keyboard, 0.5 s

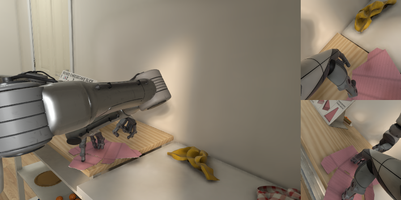R -239 511 931, 1 100 2, 32 -2 95, 103, tips 9 -7 133, 25 112 135, 7 113 136, -11 113 131. L -107 489 1056, -28 95 -17, -81 -33 -49, 29, tips 14 -19 122, 17 -82 124, 7 -47 80, -11 -43 72. Base. Camera 527, 2 27 96, 100 -6 0

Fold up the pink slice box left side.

R> d1 r7 s2 k1 e3 thumb -1 -4 0 middle -2 1 0 L> a59 r18 w17 i3 e30 l16
